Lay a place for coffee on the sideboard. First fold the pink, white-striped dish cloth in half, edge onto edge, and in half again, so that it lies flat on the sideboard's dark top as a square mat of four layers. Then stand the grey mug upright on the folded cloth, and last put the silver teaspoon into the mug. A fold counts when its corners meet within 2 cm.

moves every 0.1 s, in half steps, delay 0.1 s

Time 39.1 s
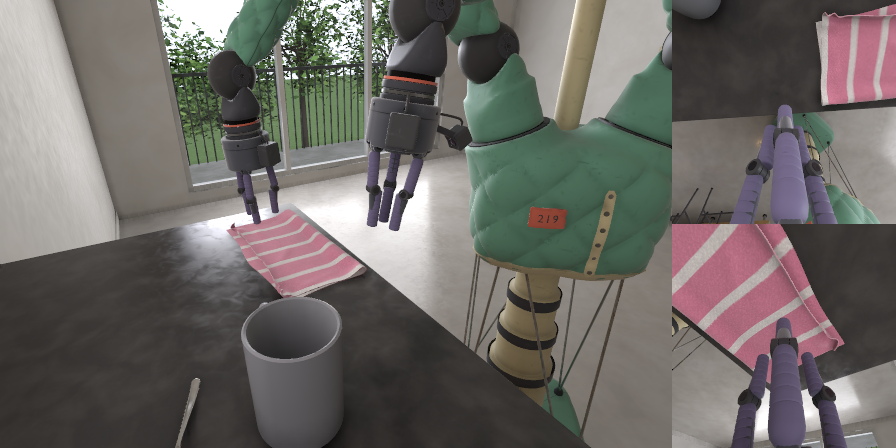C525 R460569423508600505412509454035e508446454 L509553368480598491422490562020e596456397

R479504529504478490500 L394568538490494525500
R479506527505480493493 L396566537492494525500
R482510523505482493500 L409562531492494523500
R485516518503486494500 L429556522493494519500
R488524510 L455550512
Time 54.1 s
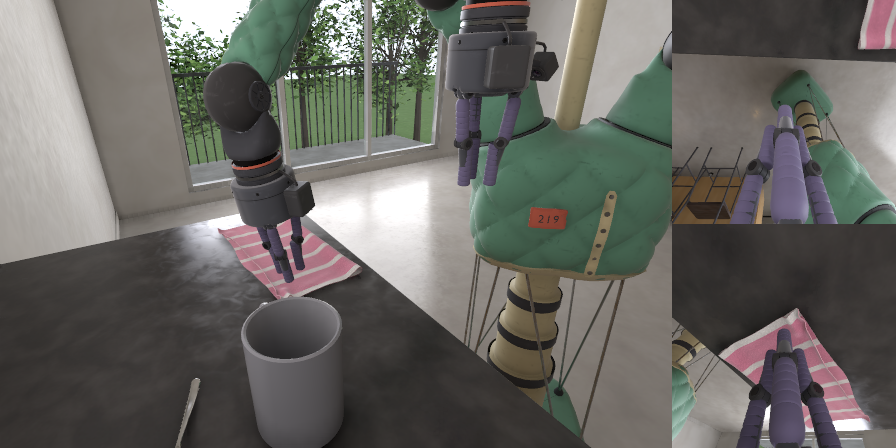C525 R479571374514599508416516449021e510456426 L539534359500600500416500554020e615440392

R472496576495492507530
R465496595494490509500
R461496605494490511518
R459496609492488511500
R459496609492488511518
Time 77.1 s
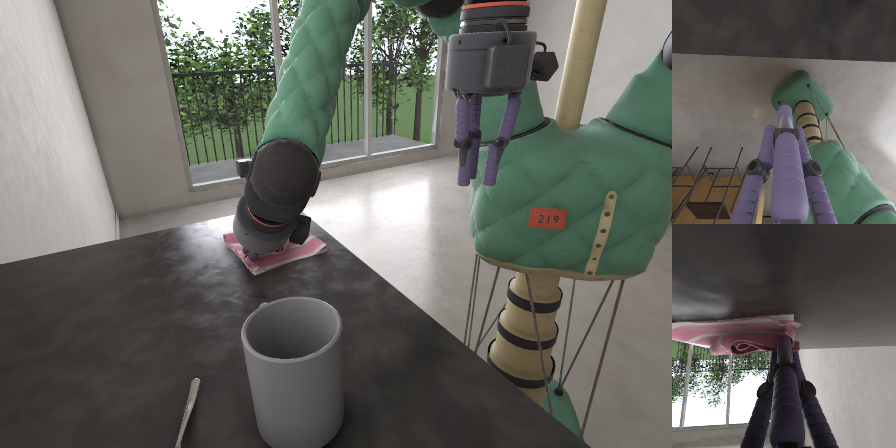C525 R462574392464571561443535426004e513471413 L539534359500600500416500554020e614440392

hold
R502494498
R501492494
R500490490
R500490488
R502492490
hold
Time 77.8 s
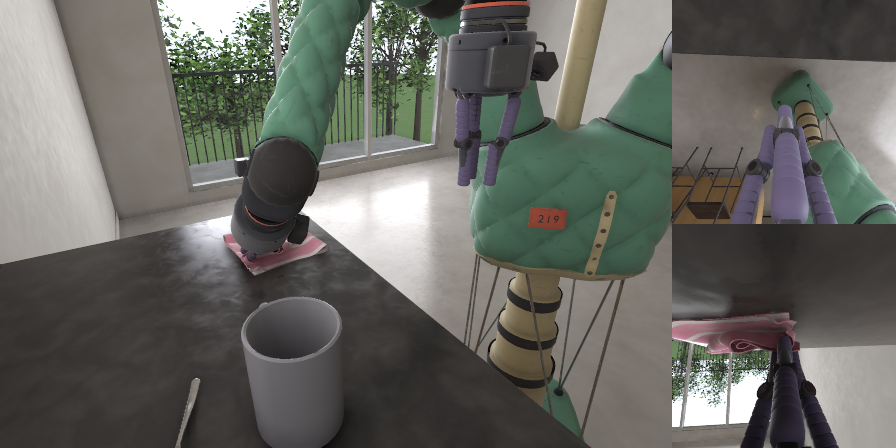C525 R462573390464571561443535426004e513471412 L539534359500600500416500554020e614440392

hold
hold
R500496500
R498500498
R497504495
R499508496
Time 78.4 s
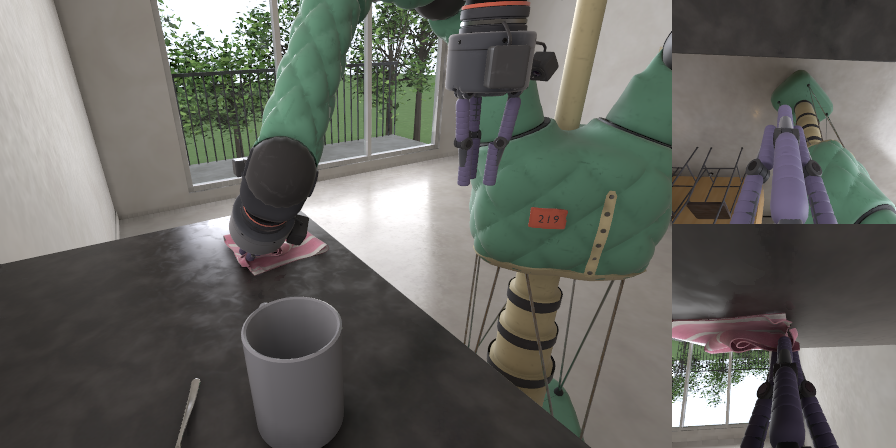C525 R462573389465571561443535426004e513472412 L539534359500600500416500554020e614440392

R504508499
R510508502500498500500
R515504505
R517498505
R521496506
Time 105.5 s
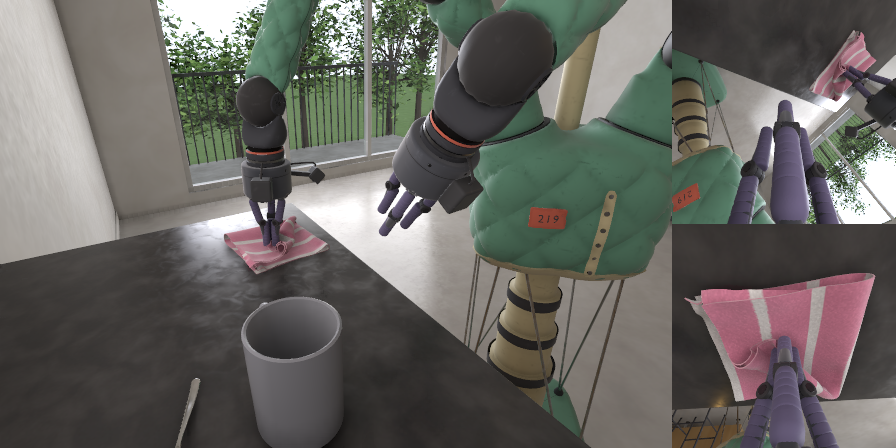C525 R467578410496600502414495550005e508447447 L517553372469582548405472488030e606463380

hold
hold
hold
R504498503
hold
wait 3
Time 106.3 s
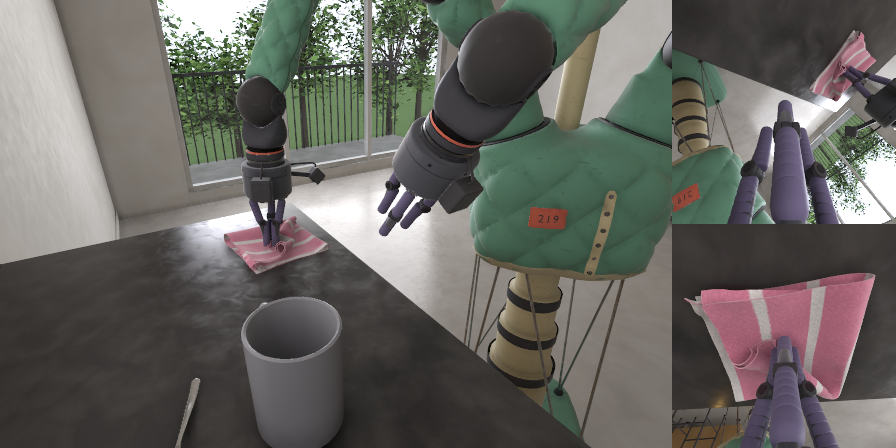C525 R467578410496600502414496550005e508447447 L517553372469582548405472488030e606463380

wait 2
R504490503
R506482501
R508472501
R508464499
R508464499
R508470499
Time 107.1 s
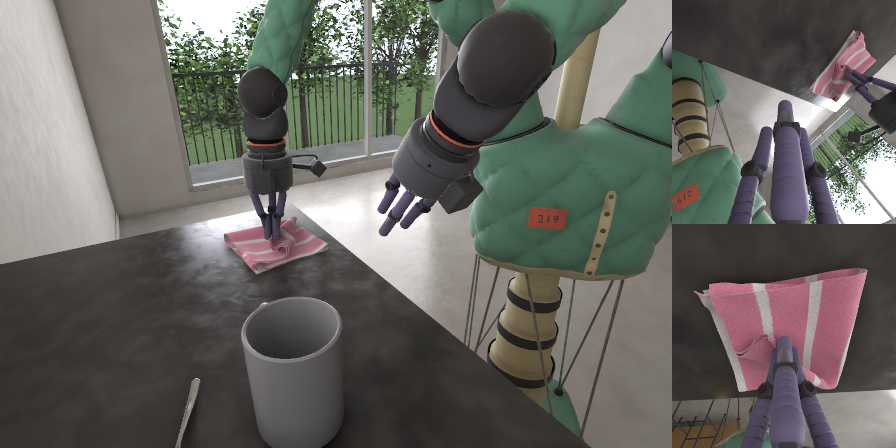C525 R468574410496600502414495550005e509445448 L517553372469582548405472488030e606463380

hold
hold
hold
hold
R506492501500496502500
R510490502502490502500
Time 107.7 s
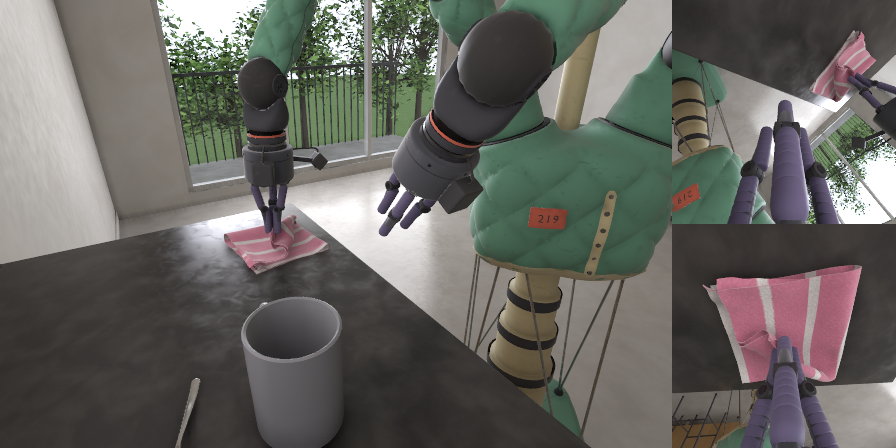C525 R469572410496600502413495550005e511443449 L517553372469582548405472488030e606463380

R516484501503480507500
R522482502503472509500
R526478501504464511500
R530478503504460511500
R530480501504460513500
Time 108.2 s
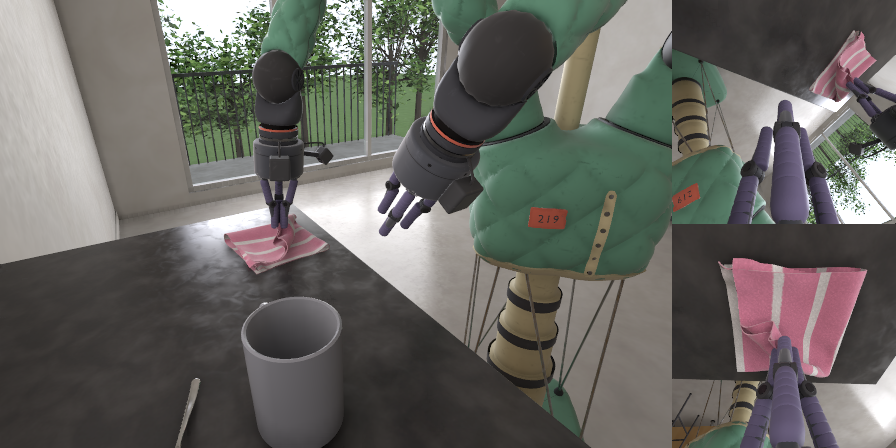C525 R473568410489599503405489530005e515439450 L518553372469582548405472488030e606463380

R530484503504460515500
R530490505501462516500
R530492505501462518500
R532496505501462518500
R532496505501462520500
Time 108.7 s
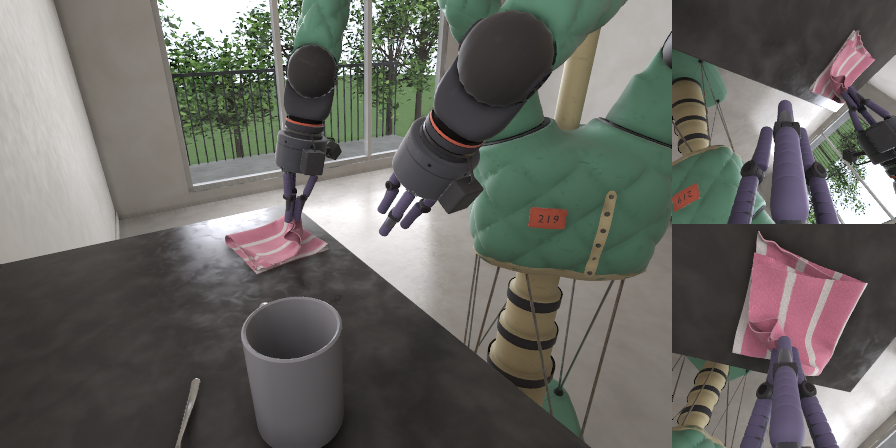C525 R478567411478597500403478505005e520435452 L517553372469582548405472488030e606463380

R532500505499462520500
R530502505497462520500
R528508505497462518500
R528510505495462517500
R526514504495462517500
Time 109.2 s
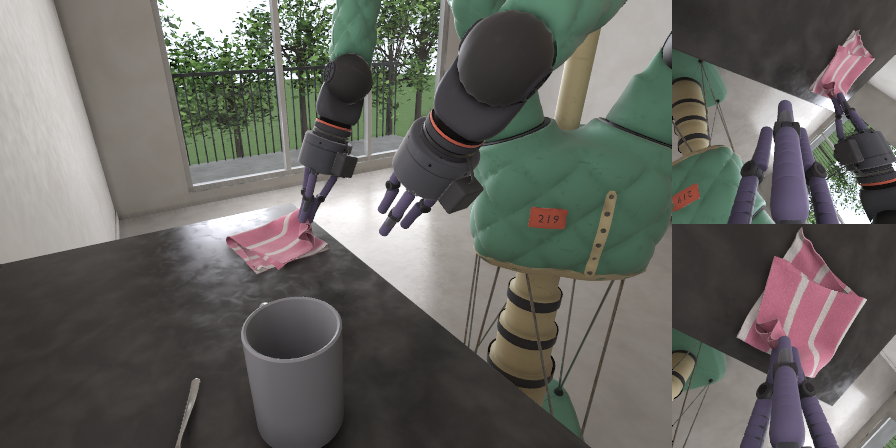C525 R485568411464593490411463475005e528436456 L517553372469582548405472488030e605463380

R526514504493462519500
R522516504493466517500
R520516501493472515500
R514514500496480510500e523530510
R510510502497486506500e513520506 L502496500
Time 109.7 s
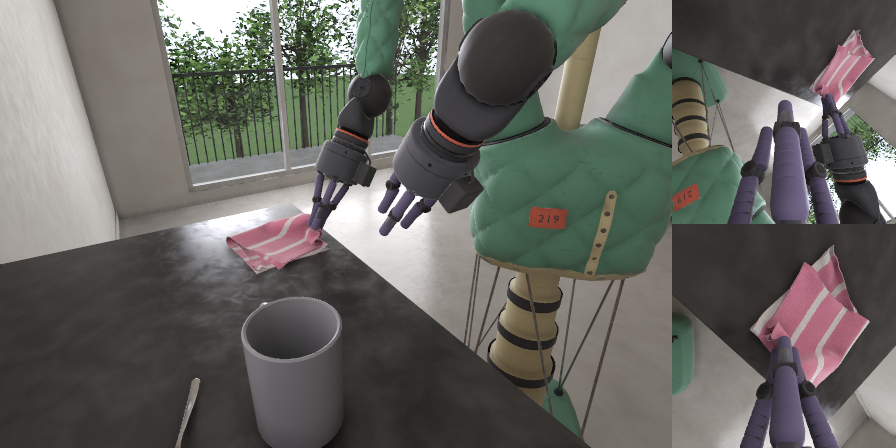C525 R489573412458587476423451458005e537442462 L518553372469582548405472488030e605463380

R506504501497492504500e504510503
hold
hold
hold
hold
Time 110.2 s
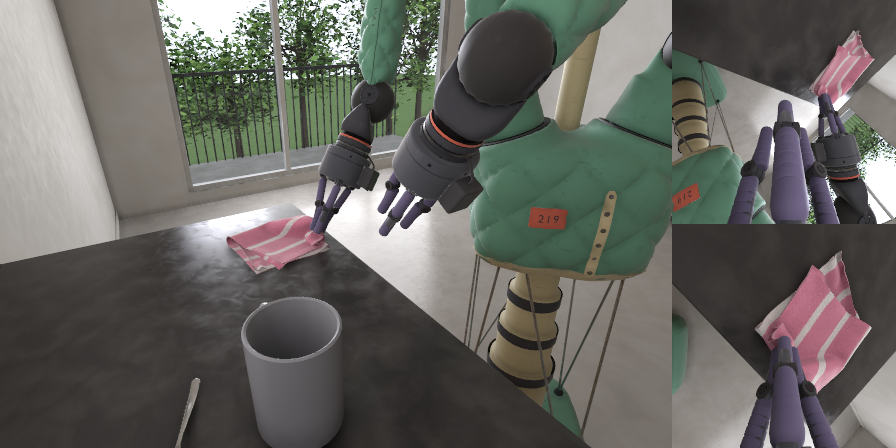C525 R489573412457587474426450456005e538443462 L517553372469582548405472488030e605463380

hold
hold
hold
R502496500
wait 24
R502496502500500500510
R502496502500500500506
hold
hold
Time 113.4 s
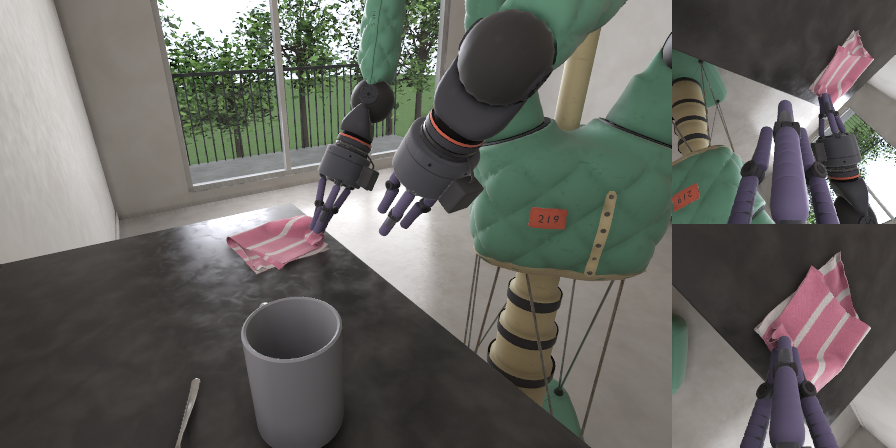C525 R489573412457587474426450456005e538443462 L517553372469582548405472488030e605463380

hold
hold
R504496501500500500511
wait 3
R502496502
hold
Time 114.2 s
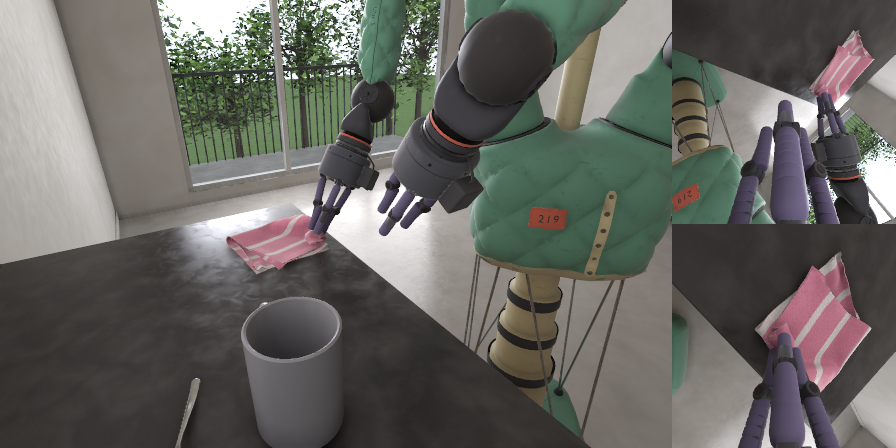C525 R489573412457587474425450456017e538443462 L517553372469582548405472488030e605463380

R502494502
R504490503
R508484503
R511474506
R513466508 L504496503498500500503
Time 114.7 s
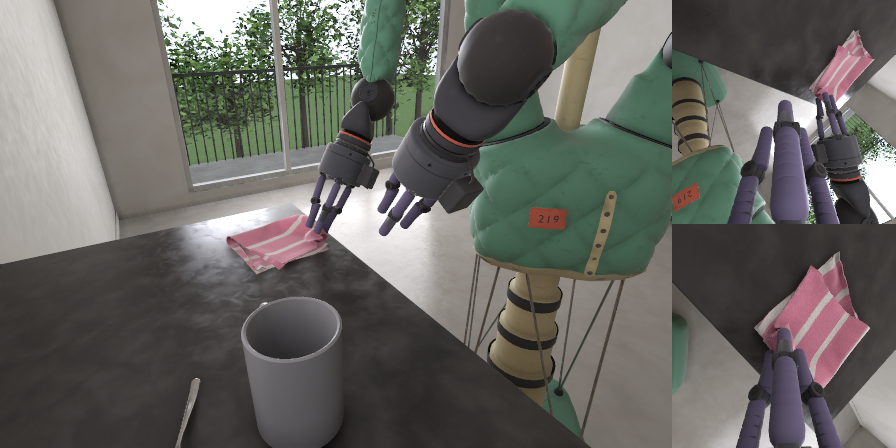C525 R489572412457587474426450456022e539442463 L517553372469582548405472488030e605463380

R507462507503502494500 L505498505496504499503
R501464504506504487497 L505500505492506501506
R494474499507506481500 L507502507490510500500
R489482496510506479497 L505502507488512500500
R487486496510506477500 L507502509488512498507
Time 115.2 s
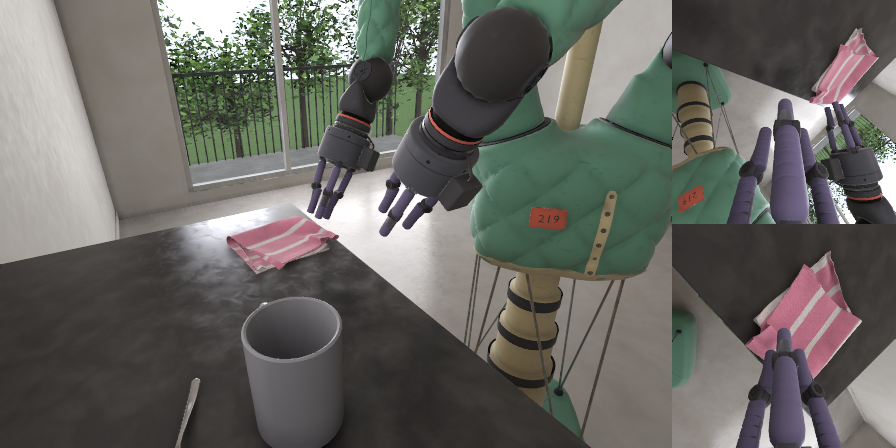C525 R490565413464590478421457456022e533433462 L518553373471584546405471493033e605462381

R487486496510508477500 L509502508486512498500
R485488495508508479500 L509502508488512498500
R485488495508508479500 L509502508488512500500
R483488495510506479500 L509502508488512500505
R483488493510508477500 L507502509486512500500
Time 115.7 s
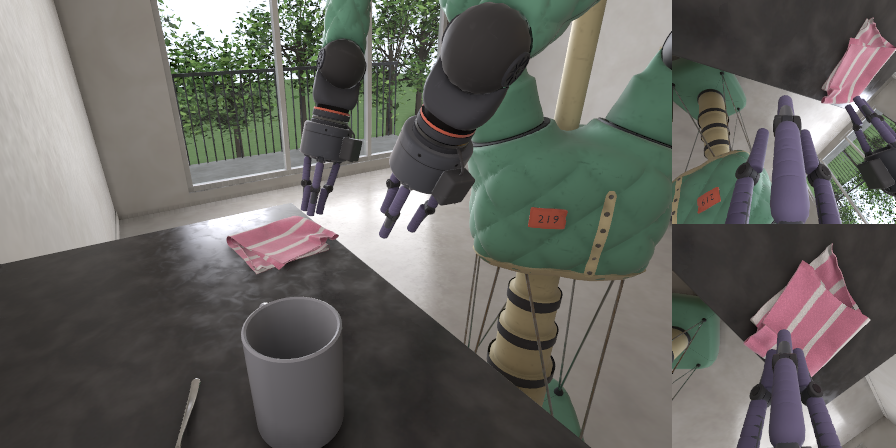C525 R486563412478597486413474458019e523428457 L519555374476588540404472504042e604460384

R483488491510508475497 L506502511486514498500
R482490487509508473500 L502504514484514497505
R479496480512510468500 L499508520482518497500
R475502471512510464500 L491512529478520498506
R470508464515512460500 L486514536478520498500
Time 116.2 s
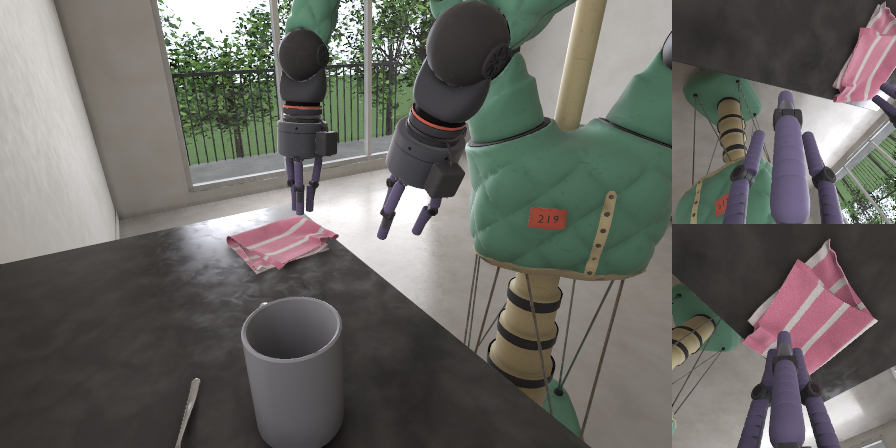C525 R482562409495600494408493462016e519431454 L519556376481592533405474516050e603459387

R468512462515512460500 L483516540478520498506
R468512460515512460500 L481516539478520498500
R468512460515512462497 L481516541478522498506
R468512460515512462500 L481516541478522498500
R472512465514510466500 L480518547478520498503
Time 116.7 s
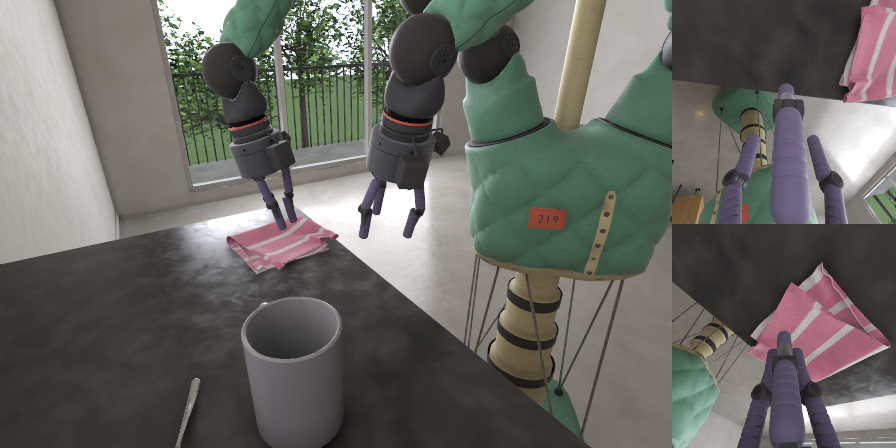C525 R474565401525597505408526472016e507447443 L515560384486597520409480535069e597458395

R477510472511508470500 L476524557480518499500
R485506481508506479500 L474532569482516497500
R492502488504504489500 L472538580486514498500
L476536579488510500500
L480528566492508501500
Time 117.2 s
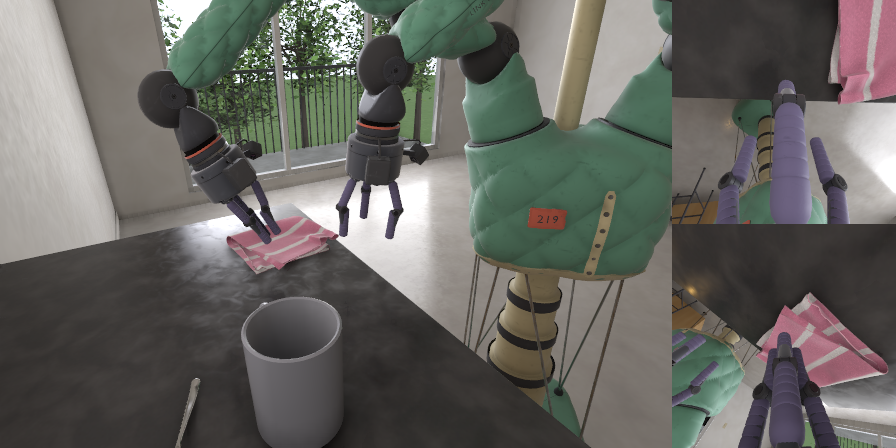C525 R469568395545589510414546480013e499464435 L509567397490599507414488550072e590461406

L489516543
R504496501500500500500 L496508522
hold
hold
hold
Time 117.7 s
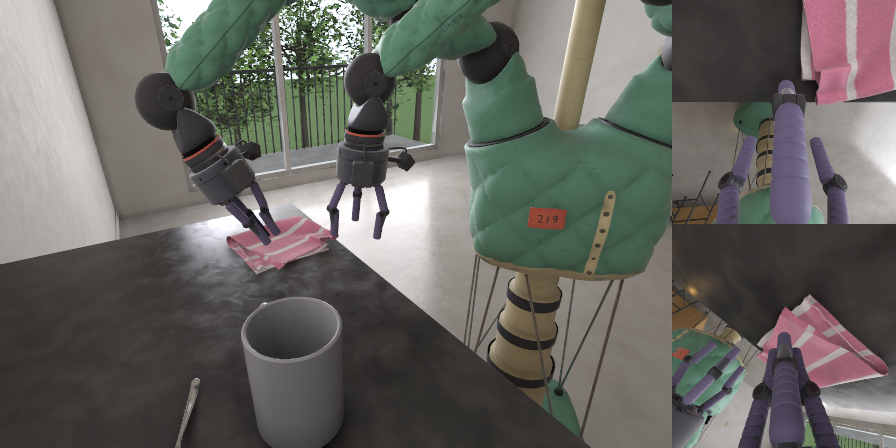C525 R469568394546588510414547480013e499464434 L506571406490599504416490553072e586463412

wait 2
R506504503502500500500 L495504505
R509512506504500501500 L488514508
R515524507508498503500 L481526513
R517530507508498503500 L477534514
R517532505508498503500 L481534513
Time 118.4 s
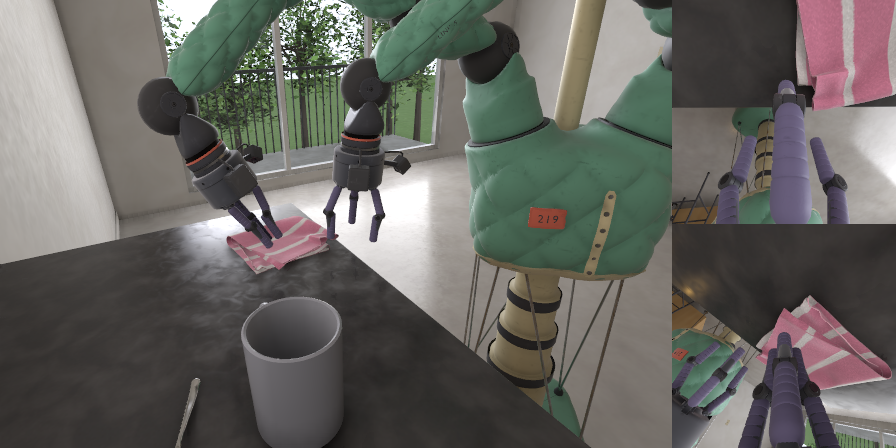C525 R470571395545588513414547481013e498466433 L504575407490599504416490553072e583468414

R511526504 L488530508
R508522503 L497524506
R504518501 L502518502
R504514501
R502508500 L502504500
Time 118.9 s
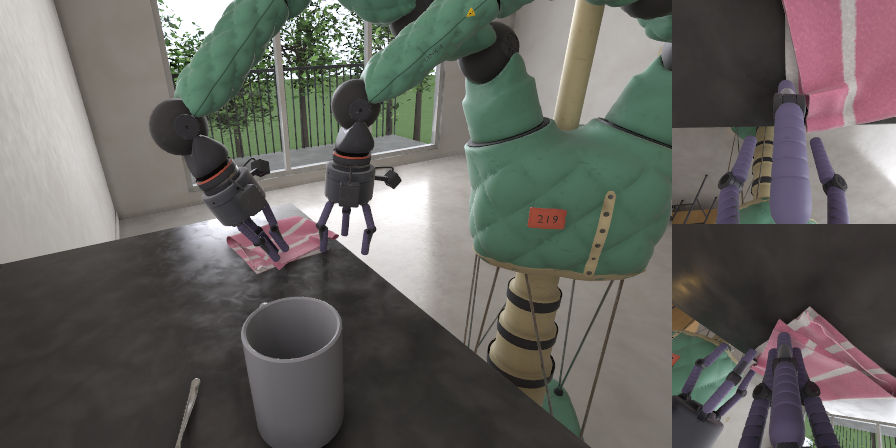C525 R472577396544588515413547482013e498469432 L501581408490599504416490553072e581473414

R498504500500502500500
R492500497500506500500
R487500494500510500500
R481500491500514500500
R478500488500516500500
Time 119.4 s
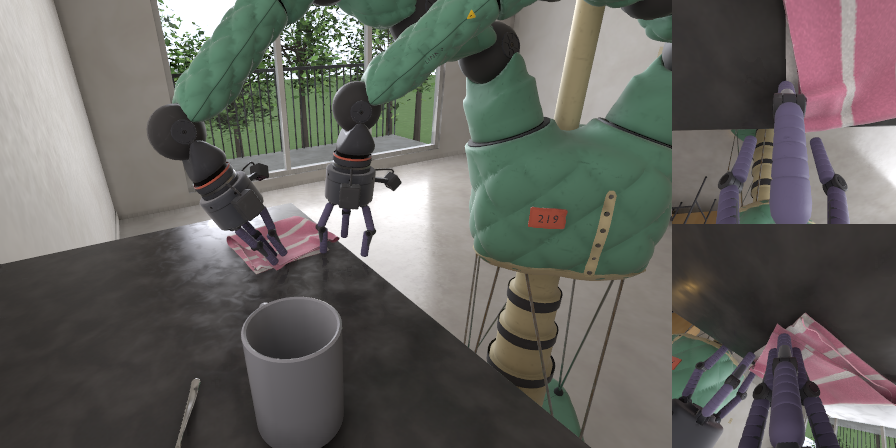C525 R470578395545588514413547485012e497471431 L501581408489599504416489553072e581473414

R476500488500516500500
R476500488500516502500
R476498488500516502500
R480498488500514502500
R485500491500510500500
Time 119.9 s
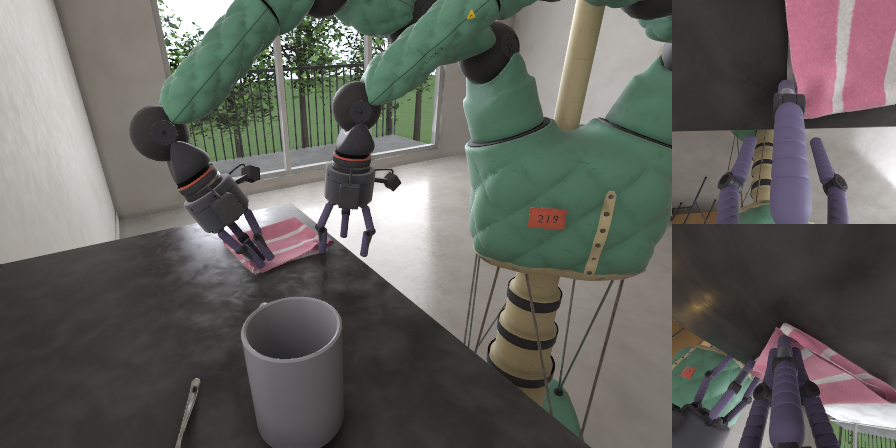C525 R465578392546588509412547496012e495476431 L501581408489599504416489553072e581473414

hold
hold
hold
hold
R502496500 L508498501
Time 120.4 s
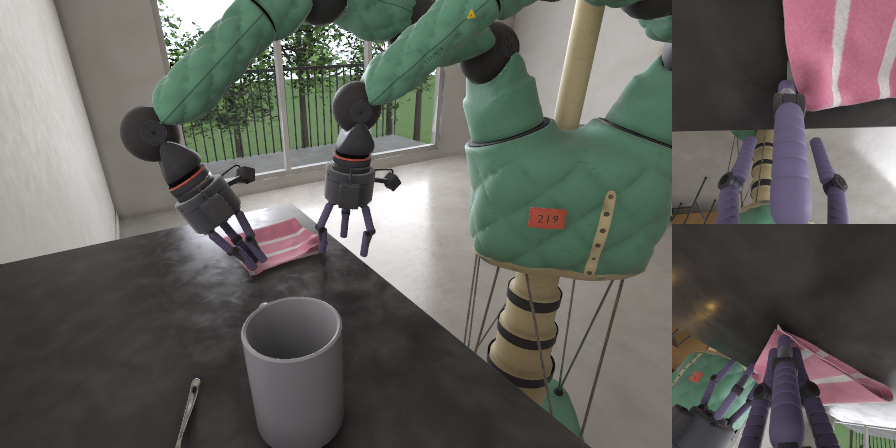C525 R463578391547588507412547499012e495477431 L501581408489599504416489553072e581473414

R502492500 L508494499
R502482500 L511486494
R502470498 L515474486500500500497
R501456492 L522460477
R501448482500500502508 L532452469498500500484
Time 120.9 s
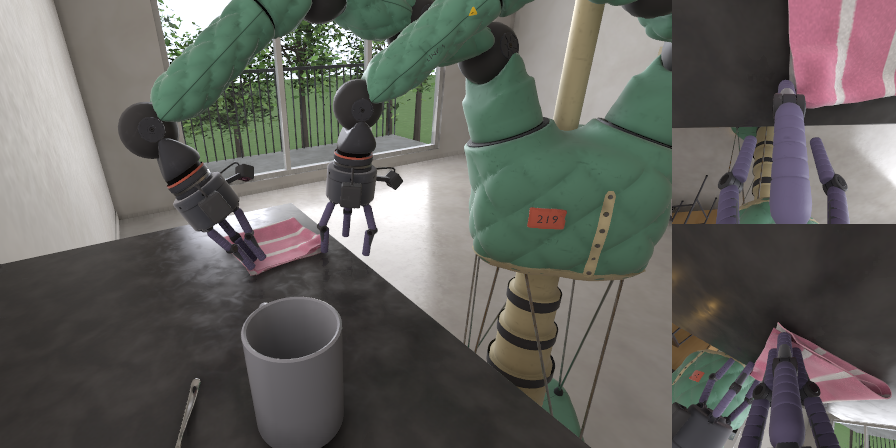C525 R463576390547588507412547499013e495476431 L502580407490599504416489553072e582472413

R499444469 L541444461
R499444459500500500511 L546442455500500498482
R499452459 L541448461
R500462465 L534460469
R501476482 L521476485
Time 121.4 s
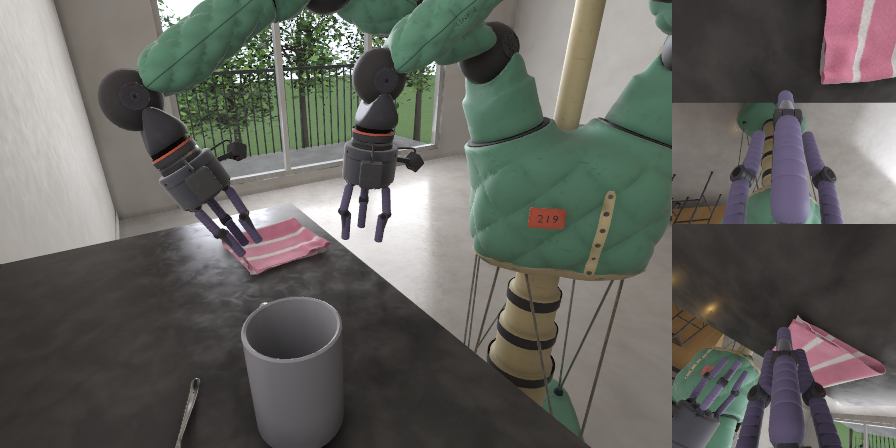C525 R462565384546588507411546498024e497474428 L509569398490599504416489553050e589461408

L511486494
hold
hold
hold
hold
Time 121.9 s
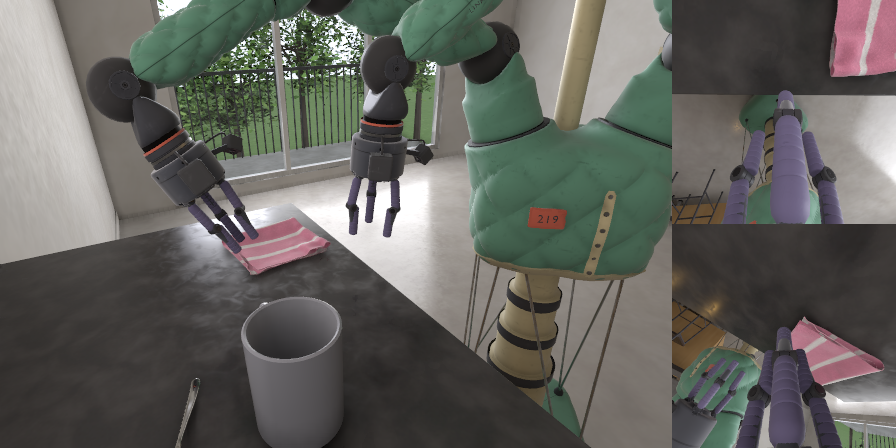C525 R462563381546588507412547498024e498474427 L512566396491599504416490553050e591458407

R506496501
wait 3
R509490493499502504500 L514492492
R516480480499504508505 L525484482498502500494
R529466460500508514500 L547470462
R539452442499510520509 L566458447498504498490
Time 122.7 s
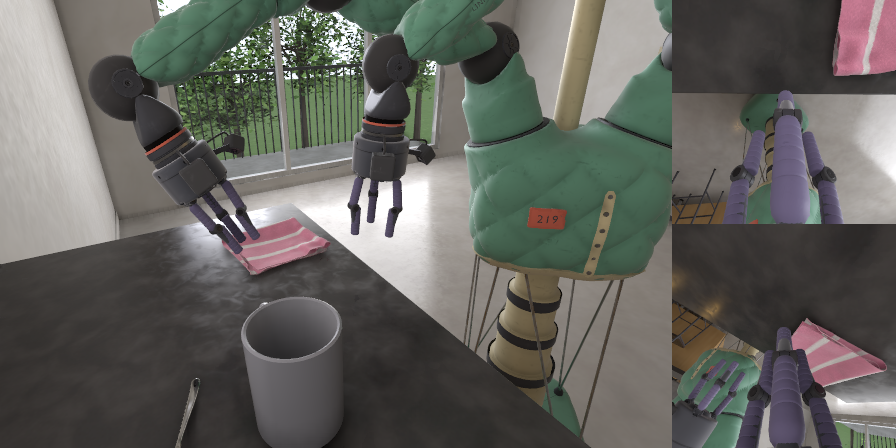C525 R463562380545589507411545499024e499472426 L513565395491599504416490553050e593457406

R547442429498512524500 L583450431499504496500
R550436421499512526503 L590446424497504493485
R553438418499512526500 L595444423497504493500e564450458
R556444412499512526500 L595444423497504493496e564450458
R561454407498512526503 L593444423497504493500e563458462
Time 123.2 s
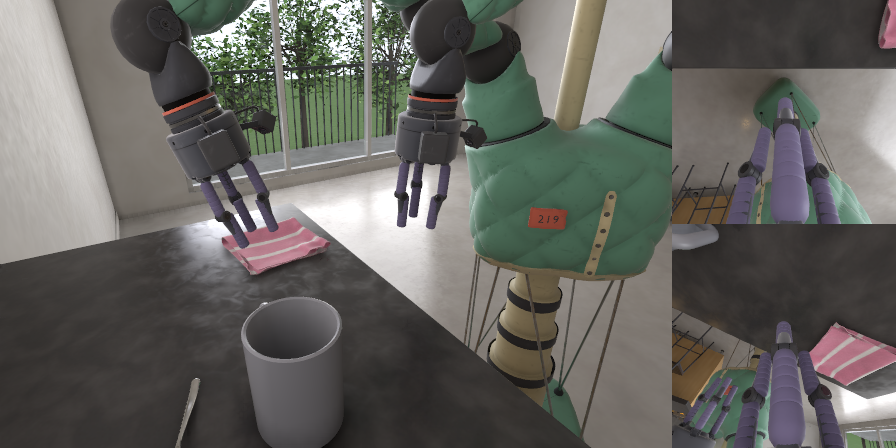C525 R473550362528596503404527508036e510456422 L531554379494600502417493556033e608444396

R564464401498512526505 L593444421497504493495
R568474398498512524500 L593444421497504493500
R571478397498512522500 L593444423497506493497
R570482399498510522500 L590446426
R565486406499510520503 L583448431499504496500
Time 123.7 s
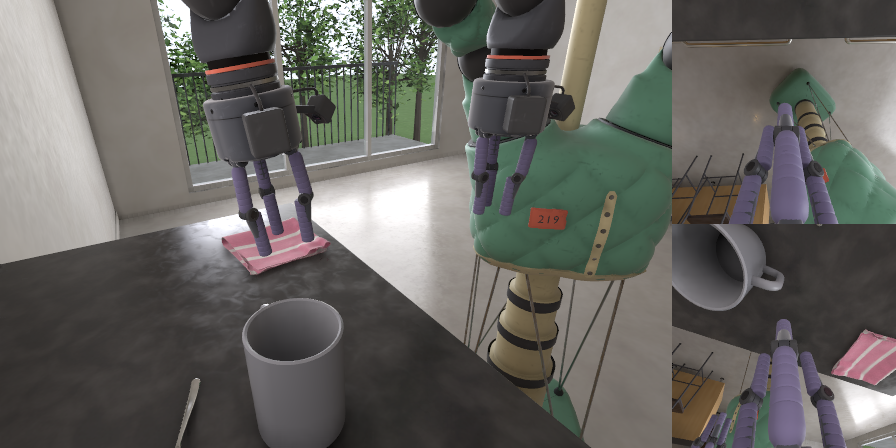C525 R487543340510600501402510516041e521453412 L551543361497600501419497559022e624436390

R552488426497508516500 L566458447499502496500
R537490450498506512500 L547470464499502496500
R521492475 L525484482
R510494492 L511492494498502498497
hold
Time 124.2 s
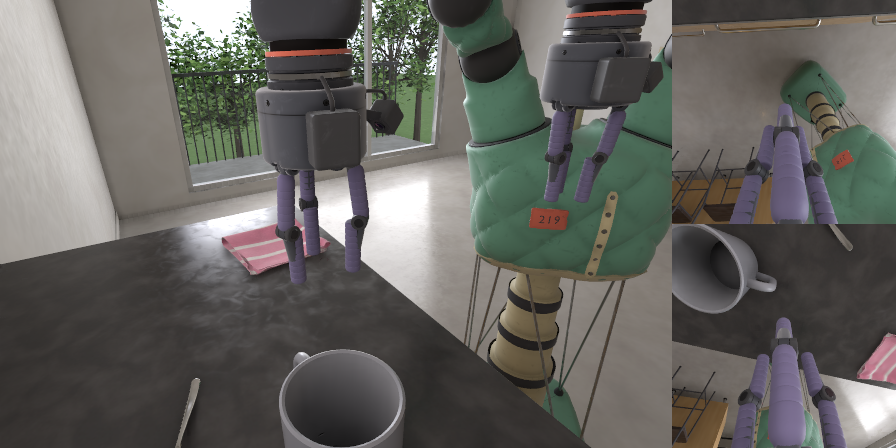C525 R495542327500600500402500521044e526454405 L562536352499600500420499560022e631434388

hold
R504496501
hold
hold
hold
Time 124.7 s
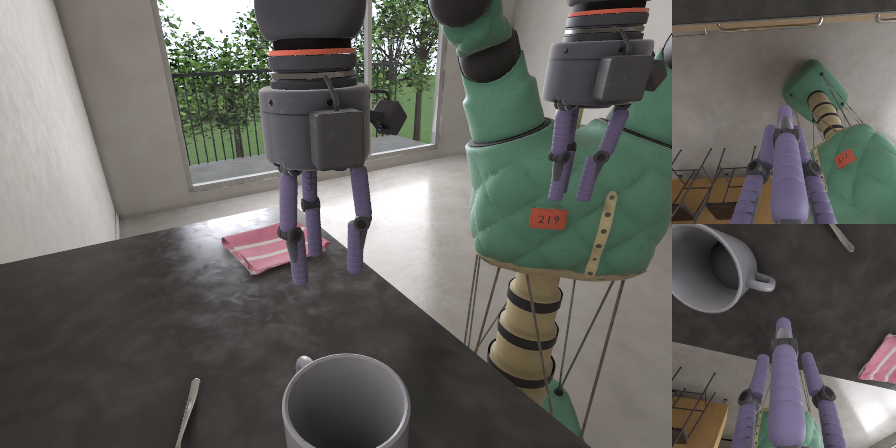C525 R495542327500600500402500521044e526454405 L562536351500600500421500561019e631434388

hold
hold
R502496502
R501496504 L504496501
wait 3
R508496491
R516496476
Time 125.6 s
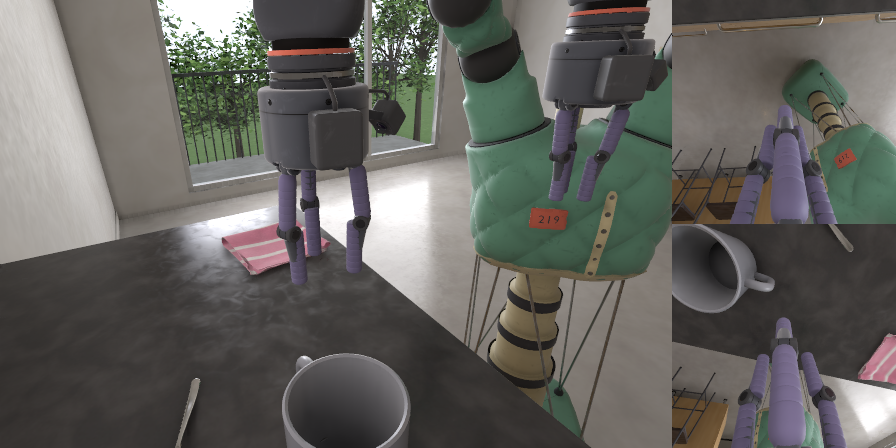C525 R495542327500600500402500521044e526454405 L562536351500600500421500561019e631434388

R530496455
R540496436
R548496423
R546498423
R539498438
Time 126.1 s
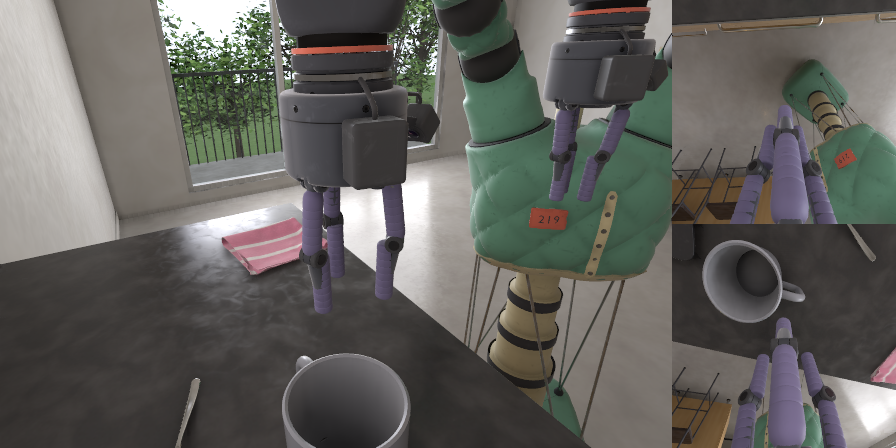C525 R501542315500600500402500521044e530461397 L562536351500600500421500561019e631434388

R528498456
R516496478
R510496492
hold
hold
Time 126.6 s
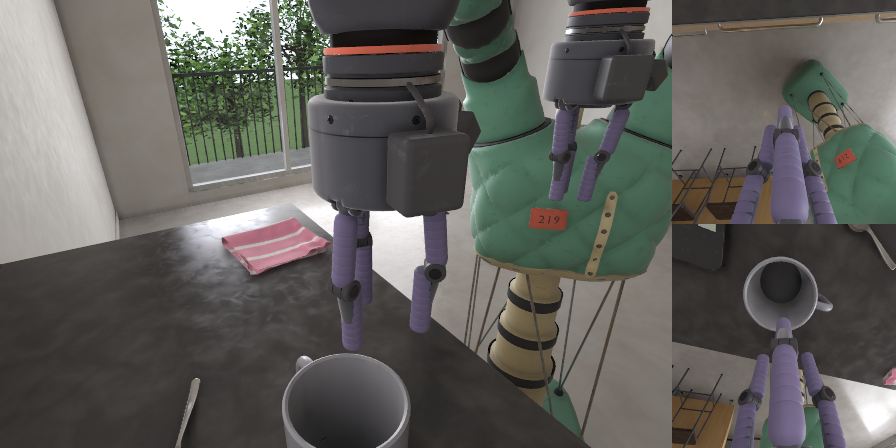C525 R506542307500600500402500521044e535470389 L562536351500600500421500561019e631433388

hold
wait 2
R503508505
R503524505
R503544505
R503556505
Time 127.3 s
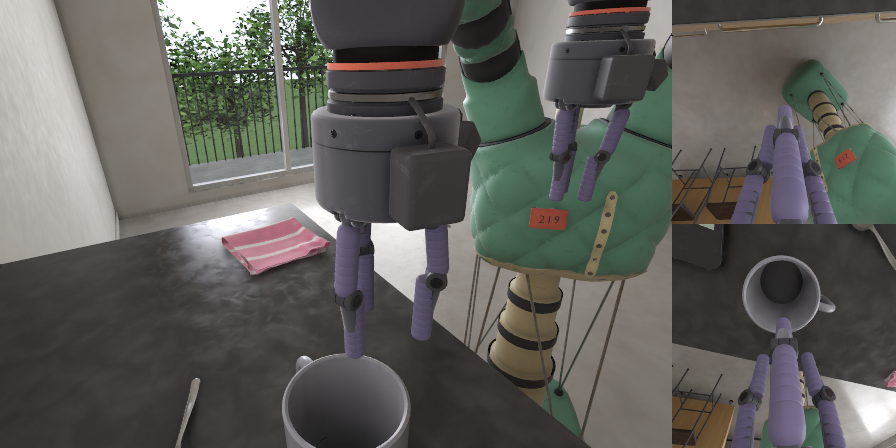C525 R506545307500600500402500521044e535470389 L562536351500600500421500561019e631433388

R503562505
R503558505
R502546502
R504534503
R504518503
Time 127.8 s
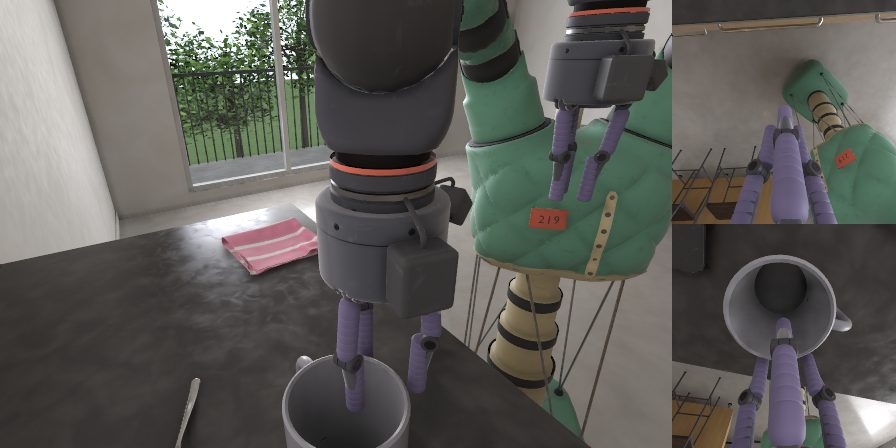C525 R506557307500600500402500521044e533474388 L562536351500600500421500561019e631434388

hold
R504498503
R502496502500500500478
hold
hold
